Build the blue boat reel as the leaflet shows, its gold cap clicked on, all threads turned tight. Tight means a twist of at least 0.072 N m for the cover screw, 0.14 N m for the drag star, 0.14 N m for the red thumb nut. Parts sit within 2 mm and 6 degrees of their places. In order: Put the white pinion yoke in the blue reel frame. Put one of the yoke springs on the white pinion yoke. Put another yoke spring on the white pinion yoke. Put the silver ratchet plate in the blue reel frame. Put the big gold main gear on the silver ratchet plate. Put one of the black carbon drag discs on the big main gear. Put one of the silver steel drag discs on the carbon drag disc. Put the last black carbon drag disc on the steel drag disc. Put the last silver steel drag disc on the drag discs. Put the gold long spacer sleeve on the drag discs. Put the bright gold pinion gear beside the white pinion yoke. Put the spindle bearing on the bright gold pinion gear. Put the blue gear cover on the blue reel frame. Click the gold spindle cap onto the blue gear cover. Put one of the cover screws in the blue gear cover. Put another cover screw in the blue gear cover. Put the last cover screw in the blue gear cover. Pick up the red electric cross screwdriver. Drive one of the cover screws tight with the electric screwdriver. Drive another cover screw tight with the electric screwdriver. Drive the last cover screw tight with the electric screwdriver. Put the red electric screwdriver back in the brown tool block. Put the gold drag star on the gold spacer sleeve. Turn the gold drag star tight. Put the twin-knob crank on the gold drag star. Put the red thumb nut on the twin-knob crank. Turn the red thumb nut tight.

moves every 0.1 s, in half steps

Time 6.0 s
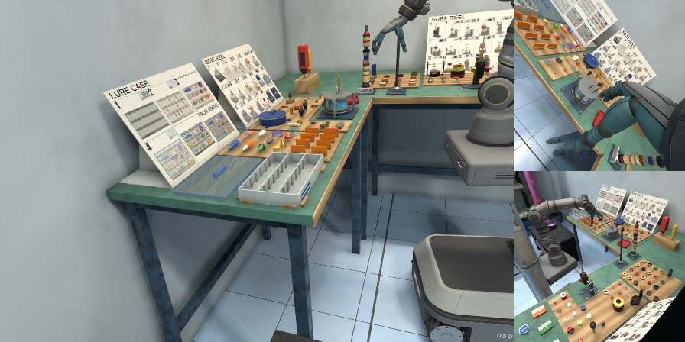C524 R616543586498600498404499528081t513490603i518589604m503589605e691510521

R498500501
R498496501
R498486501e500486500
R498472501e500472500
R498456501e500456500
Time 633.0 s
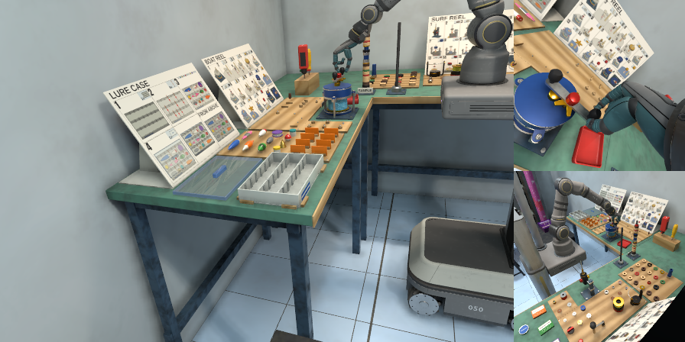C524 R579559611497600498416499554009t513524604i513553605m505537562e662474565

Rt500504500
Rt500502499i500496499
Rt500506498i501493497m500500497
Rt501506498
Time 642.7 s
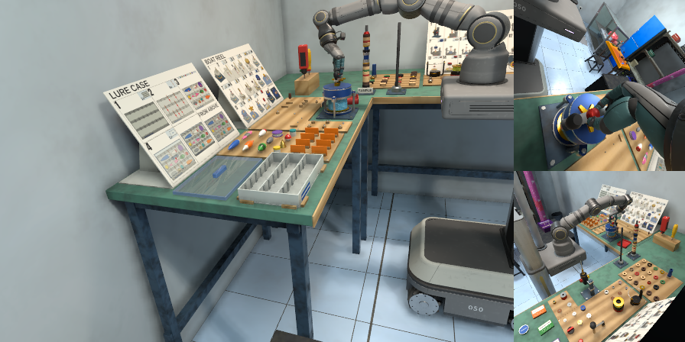C524 R575561597503600499508499400006t512526604i514551605m506538553e638509594

R503496501500612500500
R503496501500616500500
R502496499500618500500t507535481i505470483
R502496499500618500500
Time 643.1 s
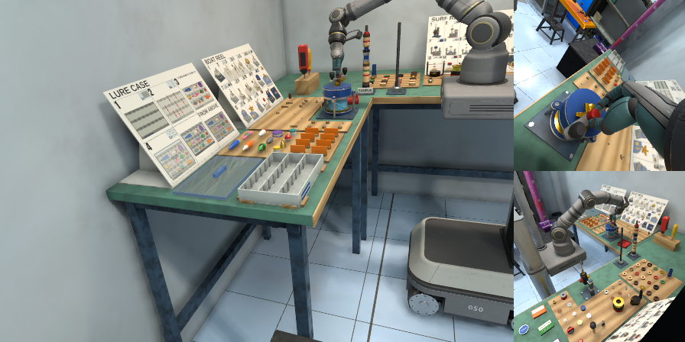C524 R573561598502600498450499414006t510526604i514551604m506538553e650493594

R500498500500618500500
R500498500500618500500
R500498500500618500500
R500498500500618500500t511535481
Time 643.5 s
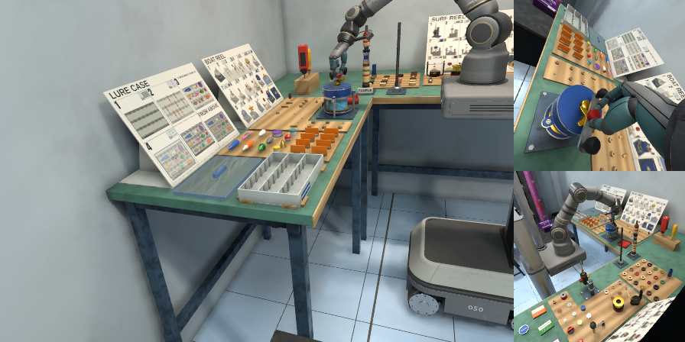C524 R573561599501600497408499460006t508526604i514551604m506538553e659482586

R501498502501616502500
R501498502501612502500t514535481
R501498502503608501500
R500498500501590502500
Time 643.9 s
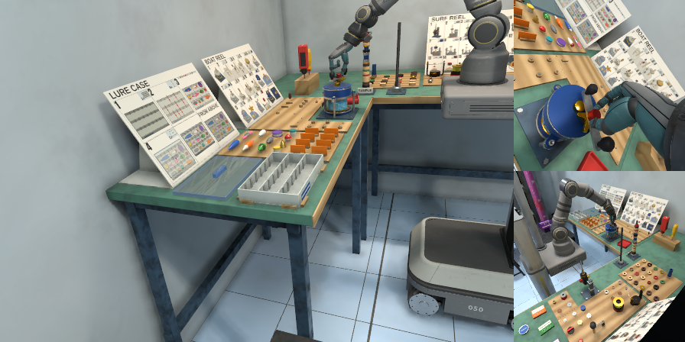C524 R573561600499600497402500519005t508527603i515551604m506538553e662476574

R501500502500500500500
hold
Rt516535481
hold
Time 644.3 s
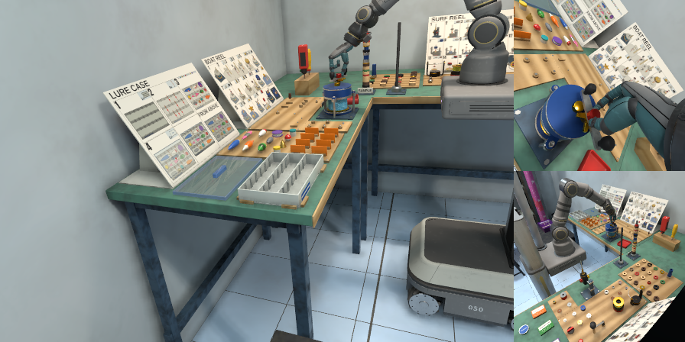C524 R573561600499600497401499515006t510526604i515551605m506538553e662475573

hold
hold
R502500499502500499500
R503500501502504499500
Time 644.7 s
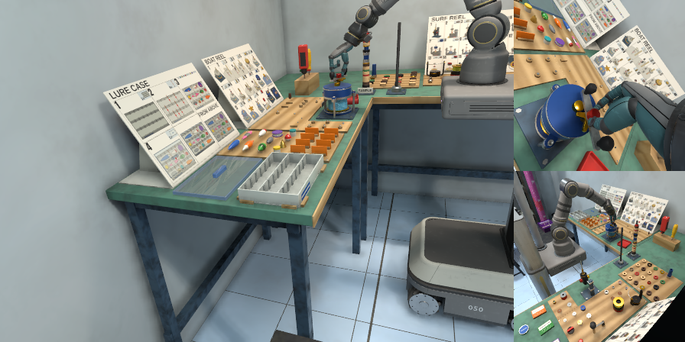C524 R573561600498600497401499514006t511526604i515551605m506538553e662475574

R504500499502506499500
R503500501501508497500
R503500501
Rt513534481i506469483
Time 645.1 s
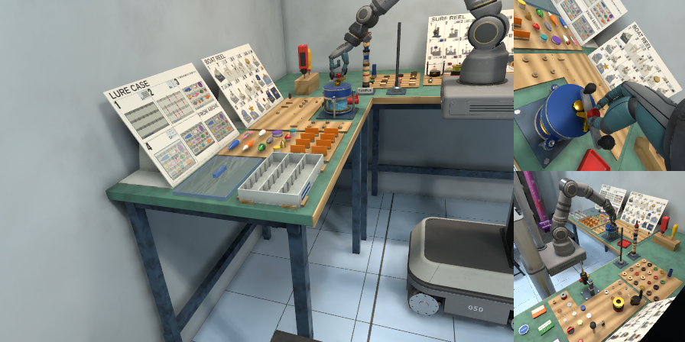C524 R573561600499600497402499518006t512527604i514552605m506538553e662475573

hold
hold
Ri507470484
hold
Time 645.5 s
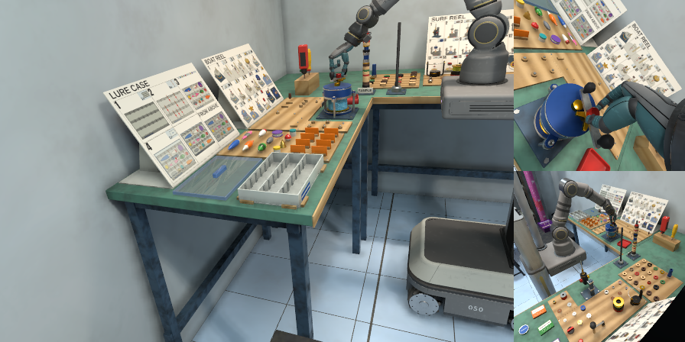C524 R573561601499600497402499518006t517527604i513552605m506538553e662475573

R500498500500500500500
Rt506533482
hold
hold
R500498500500500500500
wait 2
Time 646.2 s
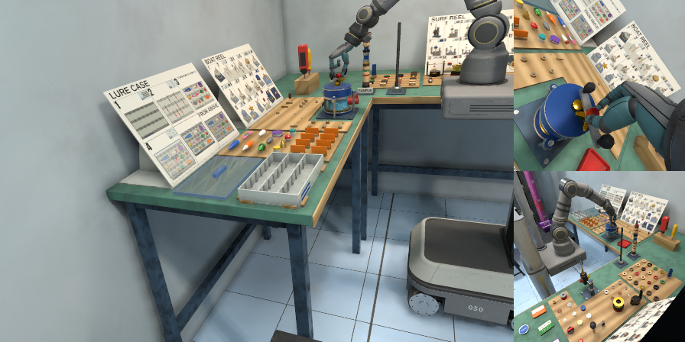C524 R573561601498600497402499518006t517527604i513552605m506538553e662475573

hold
Rt505533483
Rt502517494i502485494
Rt501500500i500500501
Rt501499500i500501500
R501500502t501499500i500502500
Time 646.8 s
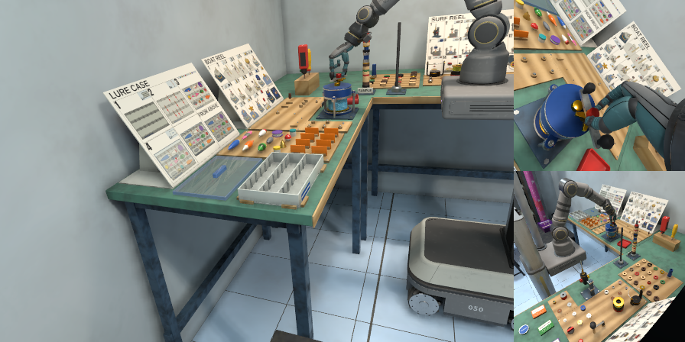C524 R573561601498600497402499518009t516525604i513554606m506538553e662475573

Rt501499499i500501499
Rt500497499i500503499
Rt498492500i500507500m500500503
Rt497493500i500508500m500500505
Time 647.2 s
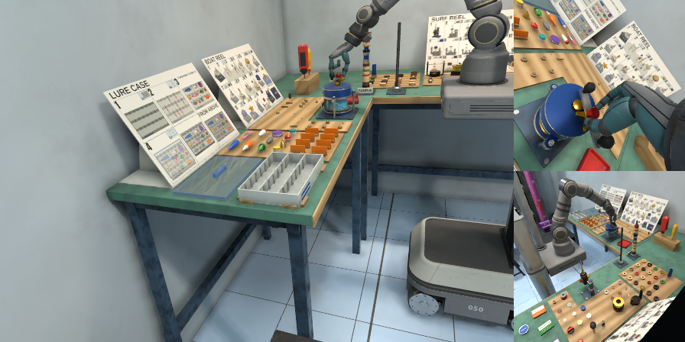C524 R573561601498600497402499518016t516520604i513559605m506538554e662475573

Rt497496501i500504501
Ri500500501m500500505
R500486500i500498500m500499504
R501468497501498497500t499500500i500499500m500499504
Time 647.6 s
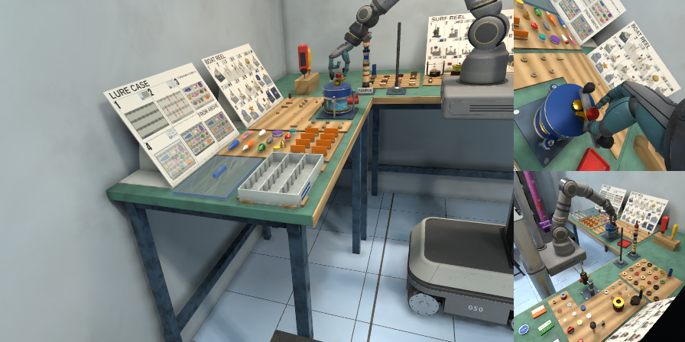C524 R573561601498600497402499519019t514518605i513561606m506537560e662475573

R501442497t499494500i500505500
R499422496t499489500i500512500
R499416498t499486500i500514500
R500422500
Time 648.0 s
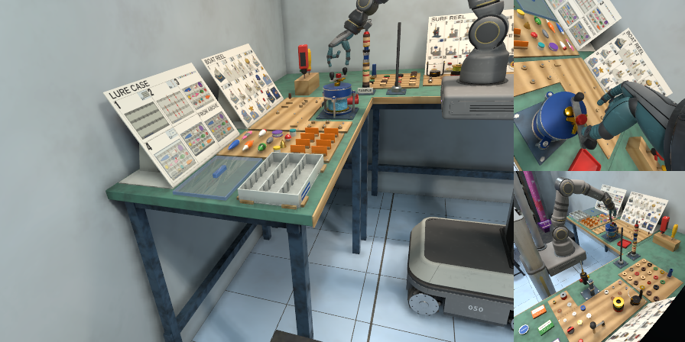C524 R573550600499600498402500518035t512507605i513572606m506537562e666473569

R500444500500500500500m500500501
R499466503
hold
hold
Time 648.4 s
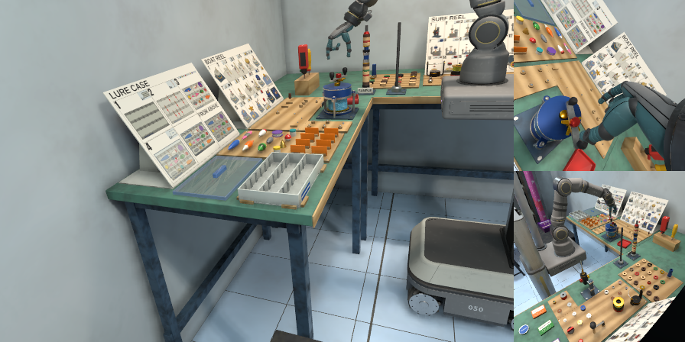C524 R573544600499600498402500518041t512503605i513575606m506537563e668472568

hold
hold
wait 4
R499510503500534500500t500502500i500498500
R499522503500568500500t500508500i500492500
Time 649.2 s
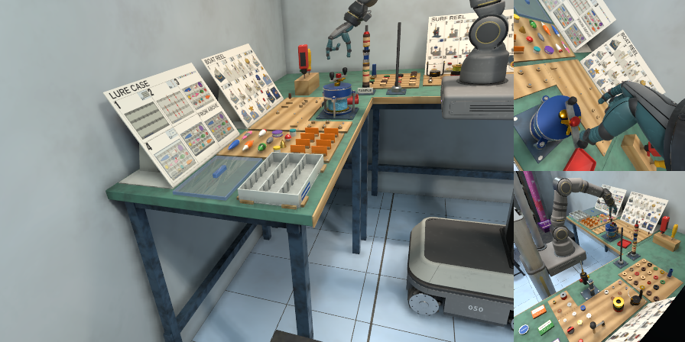C524 R573545601500600498403500525039t512504605i513574606m506537563e667472568

R498528501500596500500t500511500i500489500e481500455
R497530499501608502500t500510500i500489500
R497528499504612502500t501509500
R497526502504614502500t500508500i500494500
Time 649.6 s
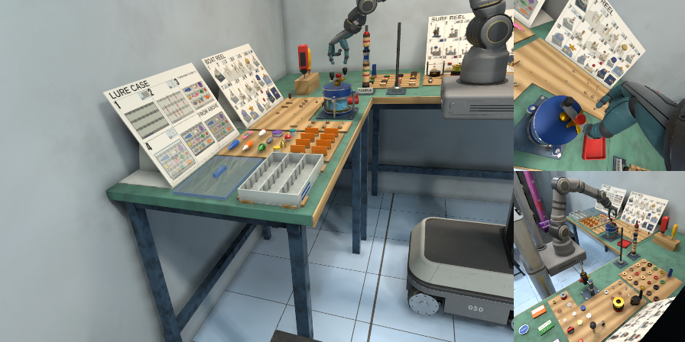C524 R574550601499600497431502572022t512515605i513563606m506537563e664473561

R498530504507610503500t501501499i501495499
R498534504506600501500t501513497i502482496m500500498
R499544503506572501500t500500499i500498500m499500500
R498550501t501511498i501491498m500500499
